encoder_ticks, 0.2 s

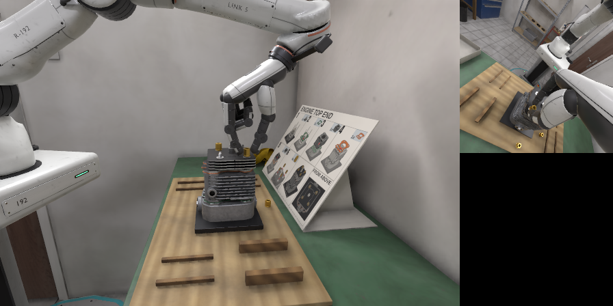R joints -14 51 53 -59 147 119, 626 122 1006, 1 2 -100, -96 -27 -1, 4, tips 22 48 176, 23 84 178, 9 63 90, -14 59 80, -31 60 72. Torso joints 548. Base. Camera 686 -410 1144, -18 94 -28, 98 18 -1
1886,2626,2654,1371,3720,3403,4,22,48,176,23,84,178,9,63,90,-14,59,80,-31,60,72,548,0,0,2048

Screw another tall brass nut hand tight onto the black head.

1834,2578,2738,1315,3598,3269,8,22,46,176,23,86,177,9,63,90,-15,59,79,-31,59,72,549,0,0,2048
